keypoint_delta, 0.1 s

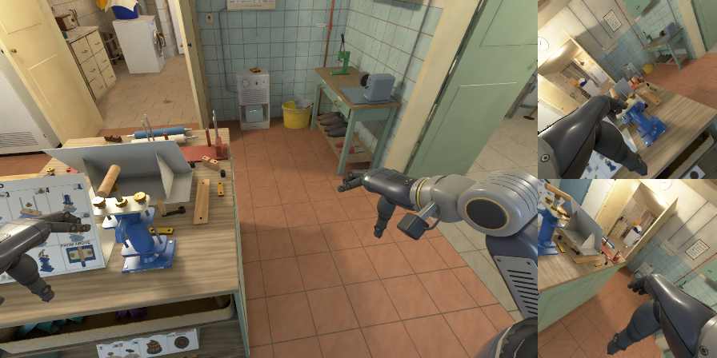R 193 387 360, -15 96 26, -47 -30 83, 96, tips 15 -12 123, 21 106 124, 4 106 125, -13 107 122, -28 104 102. L -355 388 241, 3 96 29, -8 29 -95, 96, tips 15 12 123, 21 -106 124, 4 -106 125, -13 -107 122, -28 -104 102. Base. Head -12 40. Camera 720, 0 65 76, 100 0 0

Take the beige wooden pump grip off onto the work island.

R500500500t500500500r500500500 L500500500500500500500500500 B501521474
